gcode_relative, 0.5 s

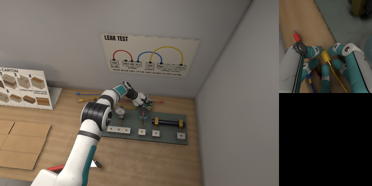R 755 -58 30, 14 -61 -78, -31 72 -62, 32, tips 0 -24 146, 23 -7 147, 13 20 147, -14 19 146, -23 -7 146. Base. Camera 235 -199 1069, 49 19 -85, 37 -93 0

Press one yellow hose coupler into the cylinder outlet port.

G91 G1 X1.1 Y-0.3 Z-1.2 A-0.1 B-0.6 C-1.1 S37.9
M100 (middle) 2.7 1.8 0.6
